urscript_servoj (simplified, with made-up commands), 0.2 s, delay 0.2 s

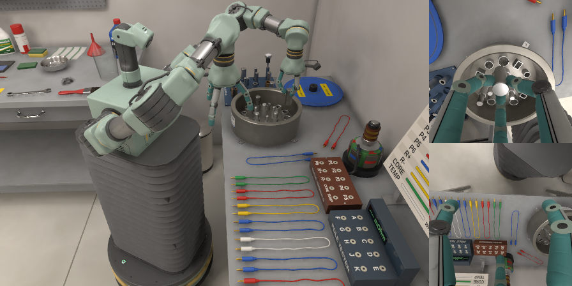R joints 126 12 -79 88 -105 137 123, 383 -8 1162, 0 0 -100, 0 100 0, 142, tips 0 -82 147, 71 41 147, -71 41 147. L joints -36 132 38 87 -90 104 -58, 485 397 1034, 0 0 -100, 68 -73 0, 21, tips 0 19 146, 16 -9 146, -16 -9 146. Torso joints 256. Base. Camera 754 -776 1707, -37 69 -63, 89 45 -2
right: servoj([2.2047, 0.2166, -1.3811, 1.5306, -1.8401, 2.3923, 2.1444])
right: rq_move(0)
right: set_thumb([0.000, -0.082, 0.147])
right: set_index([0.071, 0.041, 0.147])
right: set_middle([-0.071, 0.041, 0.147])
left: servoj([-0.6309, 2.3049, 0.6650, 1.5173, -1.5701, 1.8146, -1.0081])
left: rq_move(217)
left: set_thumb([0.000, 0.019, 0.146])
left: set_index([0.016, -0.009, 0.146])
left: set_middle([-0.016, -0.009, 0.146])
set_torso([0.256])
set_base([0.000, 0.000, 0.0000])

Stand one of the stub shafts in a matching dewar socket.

right: servoj([2.2088, 0.2165, -1.3817, 1.5269, -1.8388, 2.3952, 2.1402])
left: servoj([-0.7258, 2.2763, 0.7079, 1.5707, -1.5915, 1.7154, -0.9056])
left: rq_move(243)
left: set_thumb([0.000, 0.001, 0.137])
left: set_index([-0.004, 0.001, 0.134])
left: set_middle([0.007, 0.006, 0.131])
set_torso([0.254])
set_base([0.000, 0.000, -0.0004])
